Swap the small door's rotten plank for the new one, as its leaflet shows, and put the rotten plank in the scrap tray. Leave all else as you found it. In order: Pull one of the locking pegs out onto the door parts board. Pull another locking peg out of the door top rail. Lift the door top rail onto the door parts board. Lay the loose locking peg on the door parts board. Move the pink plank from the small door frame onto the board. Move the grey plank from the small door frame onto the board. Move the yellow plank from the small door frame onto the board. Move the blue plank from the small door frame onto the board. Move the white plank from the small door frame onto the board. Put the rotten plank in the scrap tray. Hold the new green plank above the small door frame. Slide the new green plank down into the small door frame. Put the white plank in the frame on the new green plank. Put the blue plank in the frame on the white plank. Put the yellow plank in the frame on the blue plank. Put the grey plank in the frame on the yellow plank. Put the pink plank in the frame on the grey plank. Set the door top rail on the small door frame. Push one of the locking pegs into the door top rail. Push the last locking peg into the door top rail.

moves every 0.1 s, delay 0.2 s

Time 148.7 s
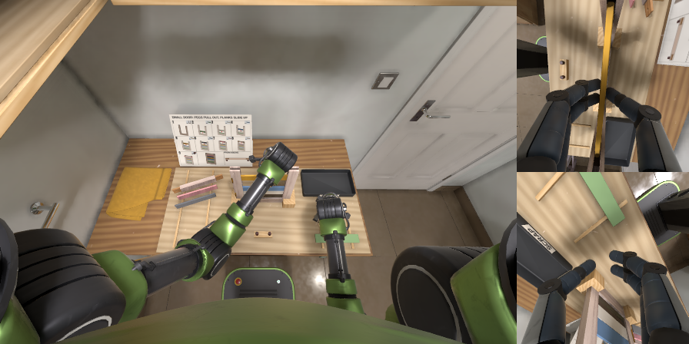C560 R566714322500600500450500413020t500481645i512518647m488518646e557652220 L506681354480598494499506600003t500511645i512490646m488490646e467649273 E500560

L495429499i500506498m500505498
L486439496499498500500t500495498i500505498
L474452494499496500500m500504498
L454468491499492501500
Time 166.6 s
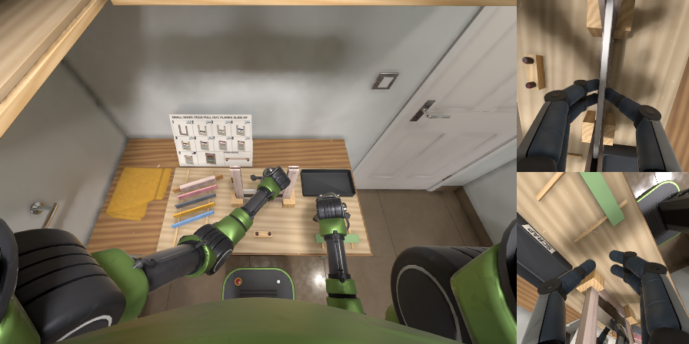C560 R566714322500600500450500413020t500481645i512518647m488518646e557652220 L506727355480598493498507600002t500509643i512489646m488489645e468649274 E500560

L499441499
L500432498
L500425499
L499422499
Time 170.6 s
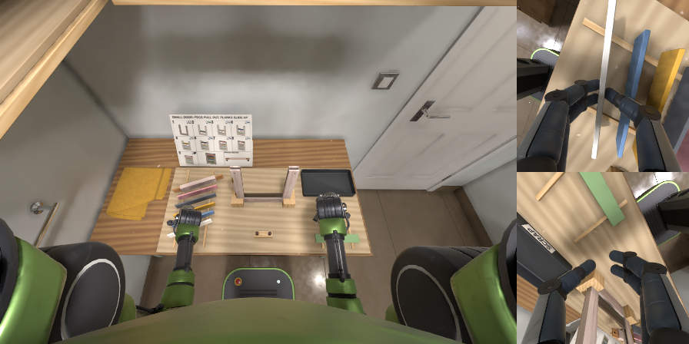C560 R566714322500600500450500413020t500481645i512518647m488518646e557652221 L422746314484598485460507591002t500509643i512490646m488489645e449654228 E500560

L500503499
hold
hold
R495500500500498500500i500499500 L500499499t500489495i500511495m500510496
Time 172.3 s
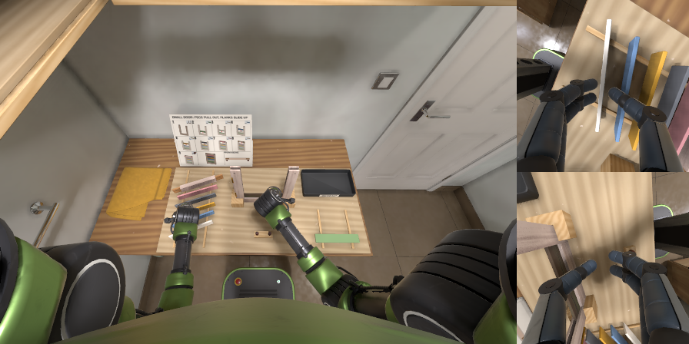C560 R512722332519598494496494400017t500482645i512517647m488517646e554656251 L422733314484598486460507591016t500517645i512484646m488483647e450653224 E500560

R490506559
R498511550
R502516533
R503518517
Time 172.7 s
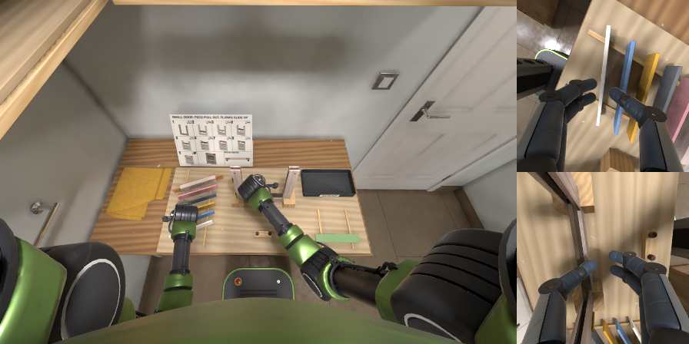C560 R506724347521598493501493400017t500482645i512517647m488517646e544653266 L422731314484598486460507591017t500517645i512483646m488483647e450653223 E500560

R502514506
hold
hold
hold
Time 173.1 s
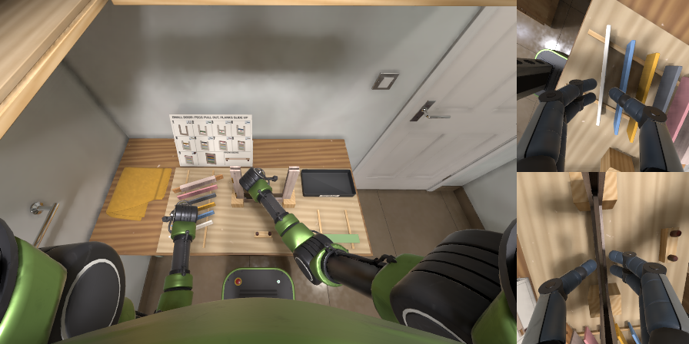C560 R506729353521598494502493400017t500482645i512517647m488517646e541652270 L422731314484598486460507591017t500517645i512483646m488483647e450653223 E500560

hold
R501507500
R501514500500501500500
R502520499
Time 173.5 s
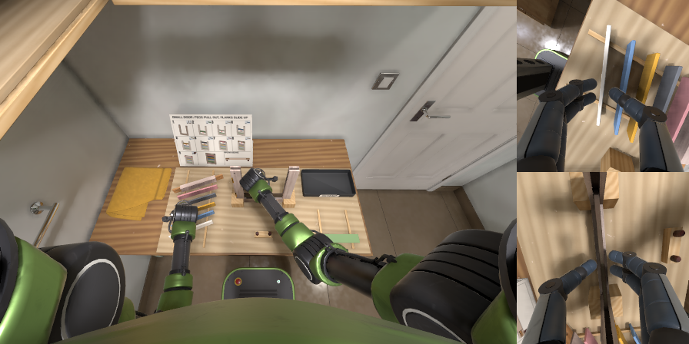C560 R506730354521598494502493400017t500482645i512517647m488517646e541652270 L422731314484598486460507591017t500517645i512483646m488483647e450653223 E500560

R502521499t500503500i500496500m500496500
R502516499t500504500i500495500
Ri500495500m500495500
Rt500504500i500496500m500496500
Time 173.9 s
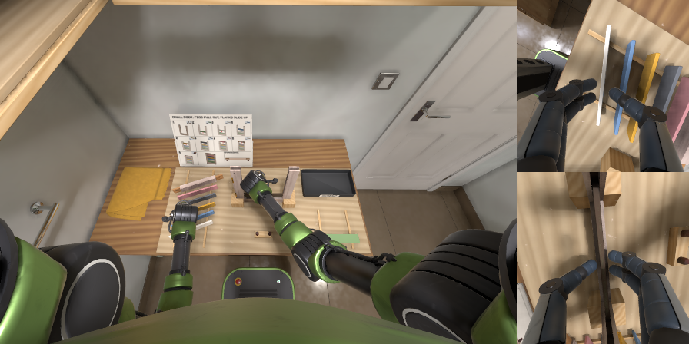C560 R507736354521598494501493400013t500485645i512514647m488514646e540651272 L422731314484598486460507591017t500517645i512483646m488483647e450653223 E500560

R501500499t500502499i500498499m500498499
R500494499t500509496i500492497m500493497
R500485499t500515493i500487495m500488495
R499469499t500517491i500485493m500486494
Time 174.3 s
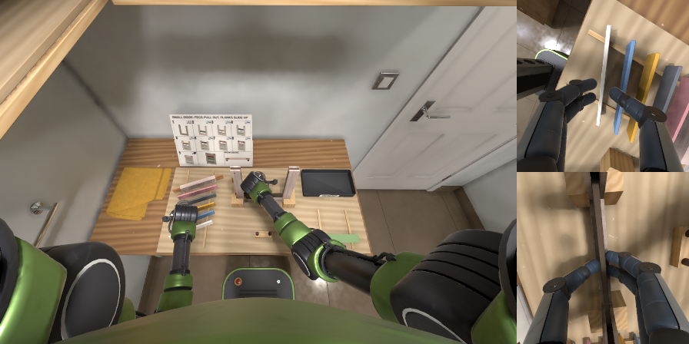C560 R507736354521598494501493400004t500489644i512510646m488510645e540651272 L422731314484598486460507591017t500517645i512483646m488483647e450653223 E500560

R499453499t500518491i500485493m500486494
R499438500t500517492
R498428501t500516492
R499424501
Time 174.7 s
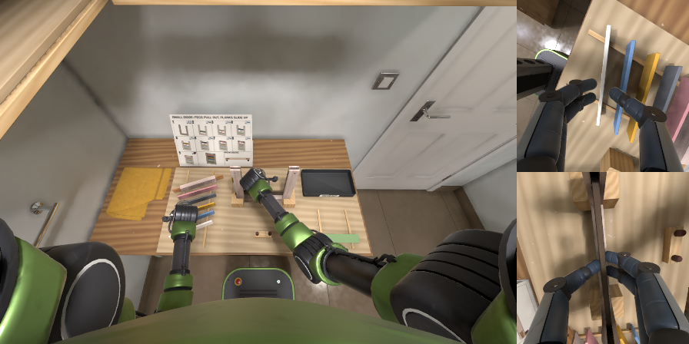C560 R506725354520598494501494400002t500490643i512510646m488509645e542652269 L422731314484598486460507591017t500517645i512483646m488483647e450653223 E500560

R500424500
R500424499
R500424498
R501423497
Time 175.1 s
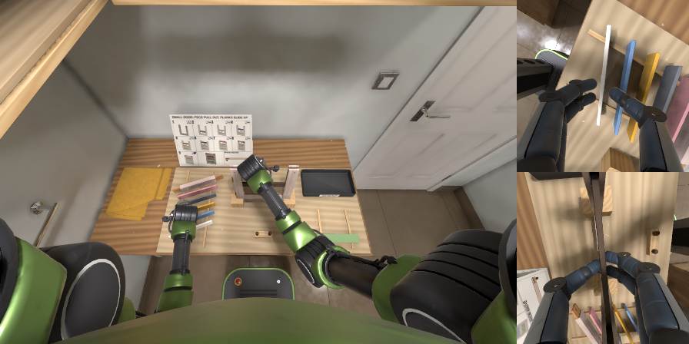C560 R506702354520598494501494400002t500490643i512510646m488509645e542652269 L422731314484598486460507591017t500517645i512483646m488483647e450653223 E500560

R502422497
R503422497
R503423498t500515493i500486494m500487494
R504428499500501500500
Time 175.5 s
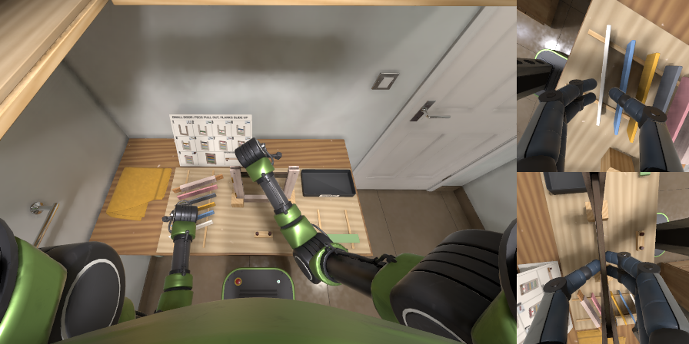C560 R506679354520598494501494400002t500490643i512510646m488509645e540651272 L422731314484598486460507591017t500517645i512483646m488483647e450653223 E500560

R508435501500502500500
R521449502501505499500
R537464504502508499500
R555481508503511498500
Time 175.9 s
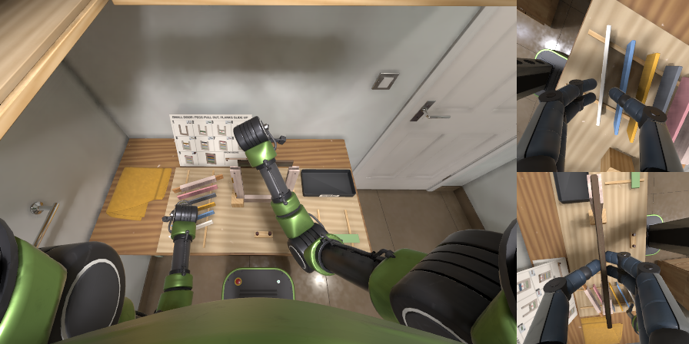C560 R508659354520598494499494400002t500490643i512510646m488509645e537648278 L422731314484598486460507591017t500517645i512483646m488483647e450653223 E500560

R569493512504514498500
R579500514505516498500
R584503514505517498500
R586505513506518498500
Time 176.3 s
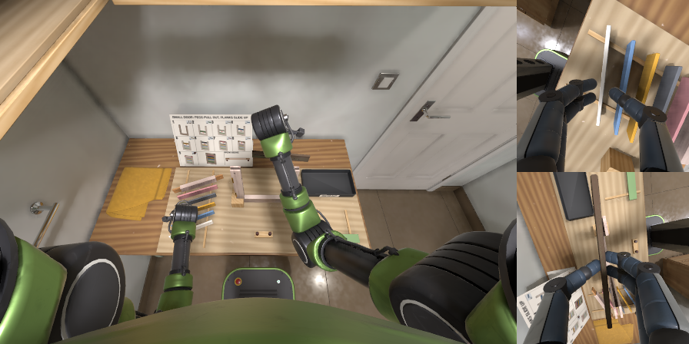C560 R526654358521598495486498401002t500490643i512510646m488509645e542649279 L422731314484598486460507591017t500517645i512483646m488483647e450653223 E500560

R587507512506518498500
R589506512506518498500
R590507512506517498500
R585518512507514497500
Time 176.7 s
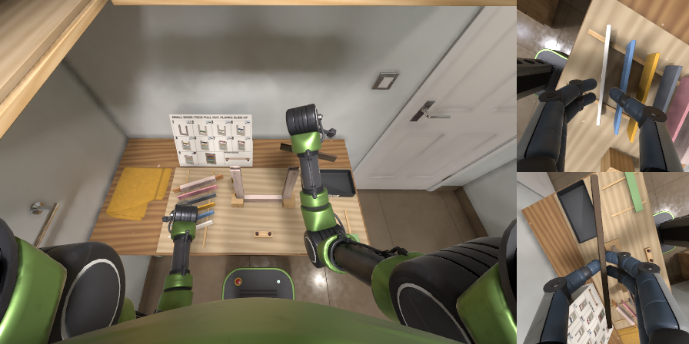C560 R552656363521598497468504405002t500490643i512510646m488509645e550650278 L422731314484598486460507591017t500517645i512483646m488483647e450653223 E500560

R576533513508511497500
R560553514509506496500
R545567515510501496500t500514494
R530577513510497496500
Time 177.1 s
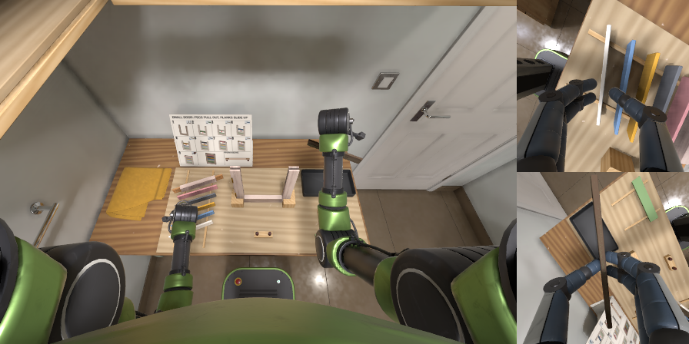C560 R576664368523597501455511411002t500490643i512510646m488509645e556651275 L422731314484598486460507591017t500517645i512483646m488483647e450653223 E500560

R521580511510495496500
R515582511510493496500
R512583512510493496500t500514494i500487494
R511584511510492496500t500513494
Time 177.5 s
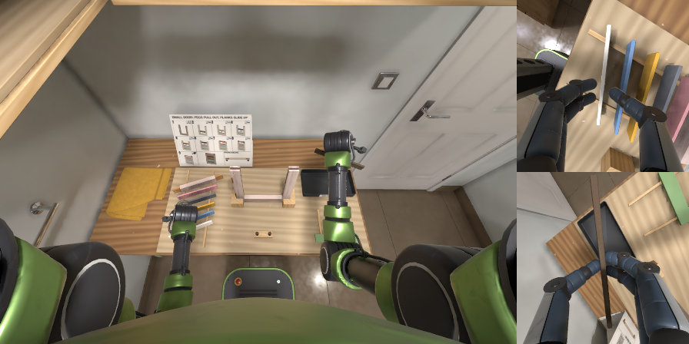C560 R586691373527596512460523411003t500490644i512509646m488509645e558654266 L422731314484598486460507591017t500517645i512483646m488483647e450653223 E500560

R511584509509492496500m500488494
R511580507509492496500
R511574506508493496500
R508562506507494497500
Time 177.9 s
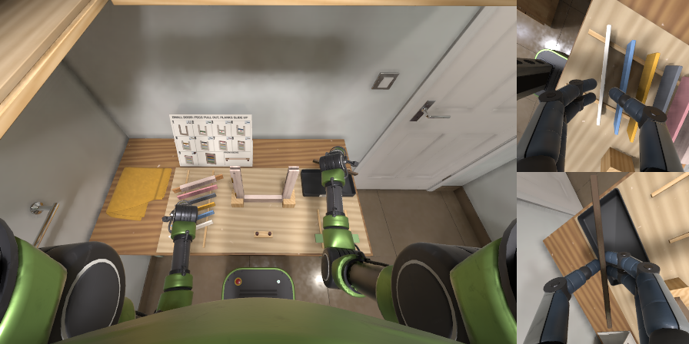C560 R589713377530593521466531411003t500490644i512509646m488509645e559654264 L422731314484598486460507591017t500517645i512483646m488483647e450653223 E500560

R504551505506495498500
R500538503504496499500
R499528502503497500500
R499517500502498500500
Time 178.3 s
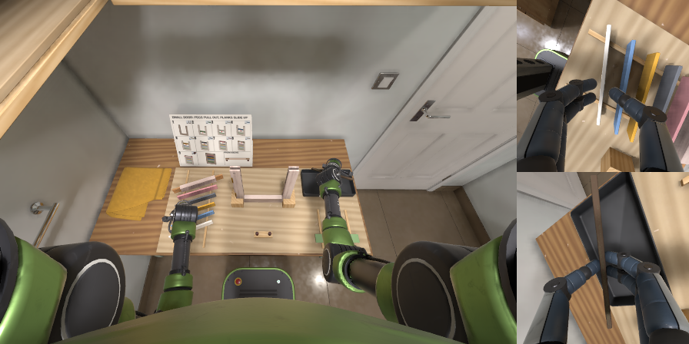C560 R592730379531591529472538412003t500490644i512509646m488509645e560654268 L422731314484598486460507591017t500517645i512483646m488483647e450653223 E500560

hold
hold
hold
hold
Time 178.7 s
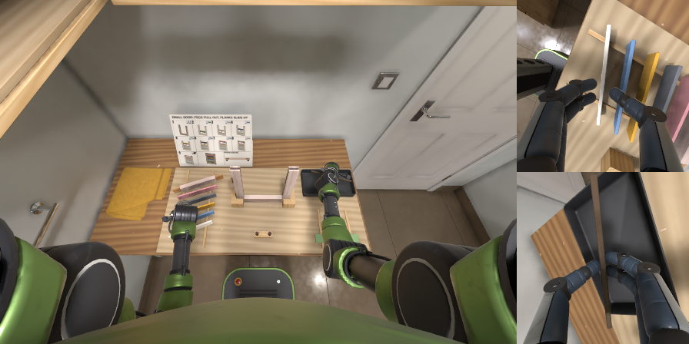C560 R592734379530590531473539412003t500490644i512509646m488509645e560653269 L422731314484598486460507591017t500517645i512483646m488483647e450653223 E500560

hold
R500504499
R500510499
R500515498
R500519499500500499500
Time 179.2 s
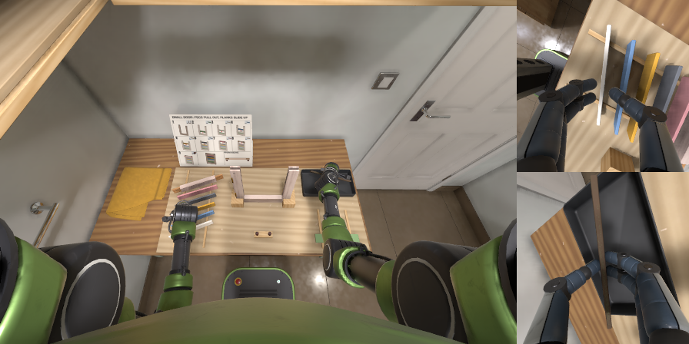C560 R592735379530590531473539412003t500490644i512509646m488509645e560653270 L422731314484598486460507591017t500517645i512483646m488483647e450653223 E500560

R500520499
R500521499
R500520499500501500500
R500519499
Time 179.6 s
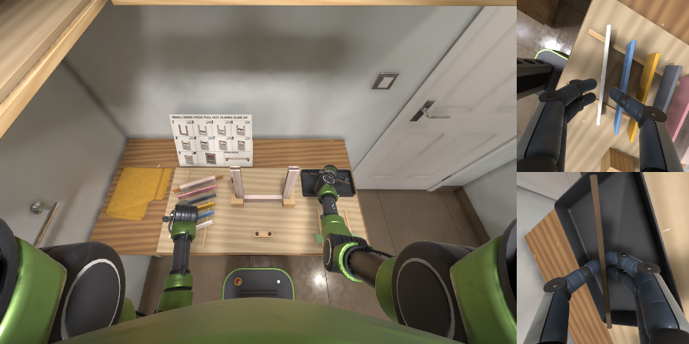C560 R592742379531590531474539412003t500490644i512509646m488509645e560652274 L422731314484598486460507591017t500517645i512483646m488483647e450653223 E500560

R500517499
R499515499500500500500t500510496i500490496m500491496
R499510499t500503499i500497499m500497499
Rt500499500i500501500m500501500
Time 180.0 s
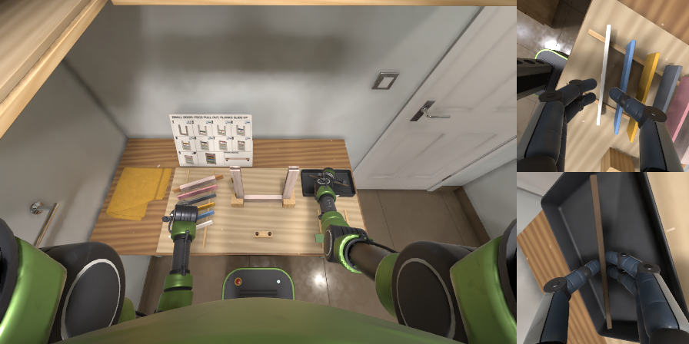C560 R592747379531590530473539412003t500490644i512509646m488509645e561650280 L422731314484598486460507591017t500517645i512483646m488483647e450653223 E500560

Rt500498500i500502500m500502500
Rt500497500i500503500m500503500
Rt500496500i500504500m500504500
Rt500497500
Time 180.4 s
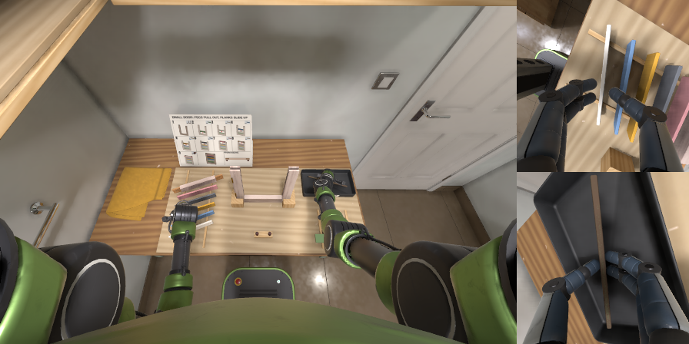C560 R592749379531590531473539412009t500486644i512512646m488512646e561649281 L422731314484598486460507591017t500517645i512483646m488483647e450653223 E500560

Rt500499500i500503500
hold
hold
R500498498t500499500i500501500m500501500
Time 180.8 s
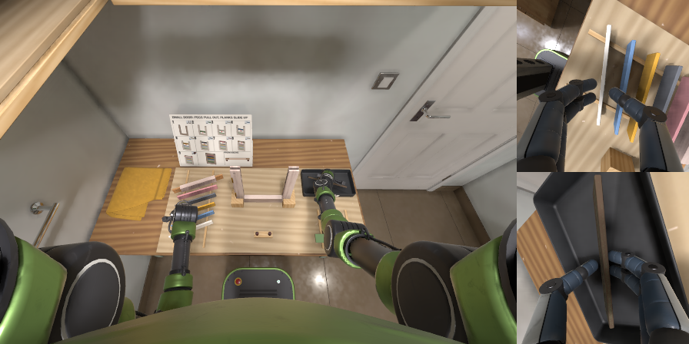C560 R592749379531590531473539412014t500485644i512516646m488515646e561649282 L422731314484598486460507591017t500517645i512483646m488483647e450653223 E500560

R500495498
R499490497
R499484497m500501500
R500480496t500499501i500501500
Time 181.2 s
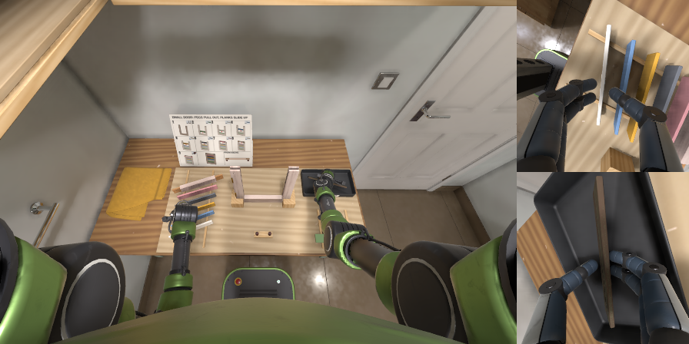C560 R592748379531590530473539412015t500484644i512517646m488516646e561650280 L422731314484598486460507591017t500517645i512483646m488483647e450653223 E500560

R500478496
R500476496
R500474495t500499500m500501500
R501473493500502501500
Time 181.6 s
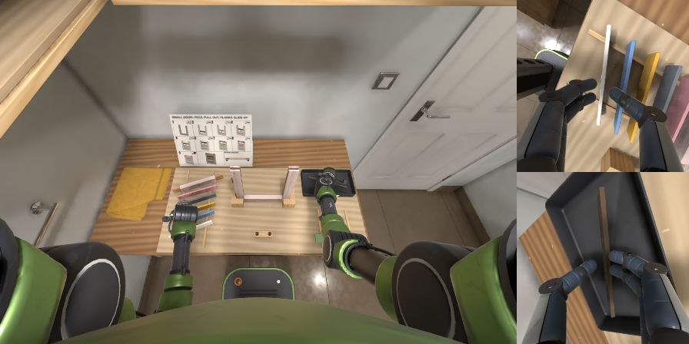C560 R592741378531590530473539412017t500483645i512517646m488517646e560652273 L422731314484598486460507591017t500517645i512483646m488483647e450653223 E500560

R506475487501508505500t500499500
R511479480501515509500
R516485472502523514500t500499500
R518491466503530518500t500495500i500505500m500505500
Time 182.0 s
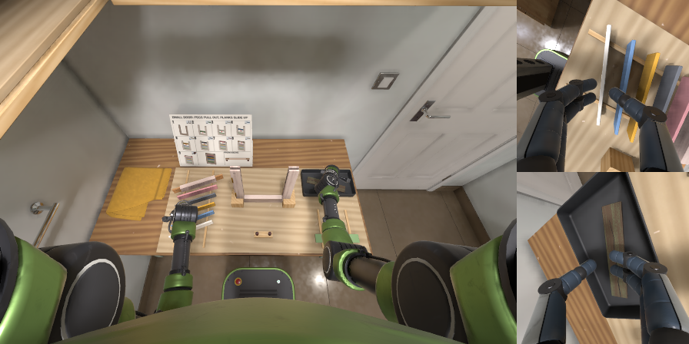C560 R593735375530591529466539414018t500482645i512517646m488517646e560654266 L422731314484598486460507591017t500517645i512483646m488483647e450653223 E500560

R519498464503534520500t500486500i500513500m500513500
R519502464504536520500t500482500i500518500m500518500
R517504464504537520500i500514500
R515504464504538519500t500493500m500508500
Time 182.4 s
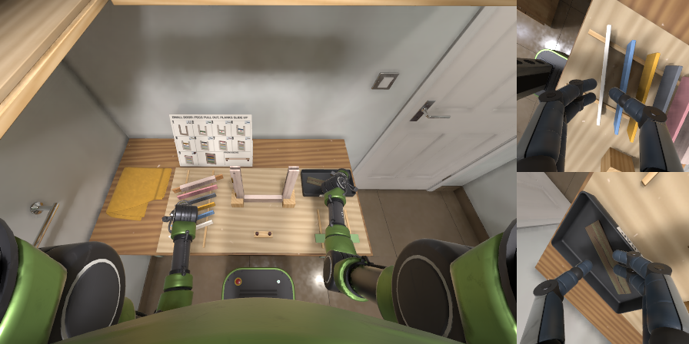C560 R599733365520595524434531432041t500470645i512528647m488528646e560655261 L422731314484598486460507591017t500517645i512483646m488483647e450653223 E500560

R513504465505538519500
R512504466505539518500
R510503466505539517500
R509502466504539517500
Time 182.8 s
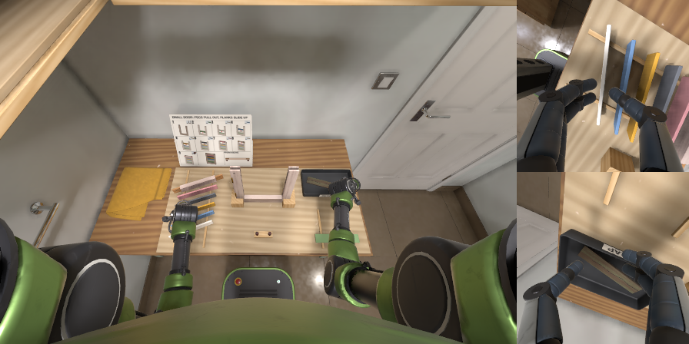C560 R603735354509597523408517465056t500463645i512536646m488536646e560655257 L422731314484598486460507591017t500517645i512483646m488483647e450653223 E500560

R507501466504539516500
R506501466504540515500
R505500467503540514500
R505500467503540514500
